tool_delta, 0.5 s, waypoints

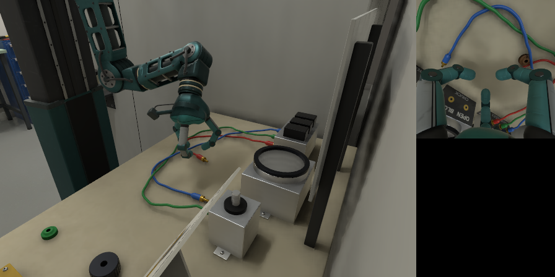R -41 358 584, 5 100 -5, 31 3 95, 41, tips 0 -29 137, 25 14 136, -25 14 136. Base. Camera 429, 0 48 88, 100 1 0

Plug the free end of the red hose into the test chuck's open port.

R538590540499503507499t500500500i500500500m500500500 B500500500
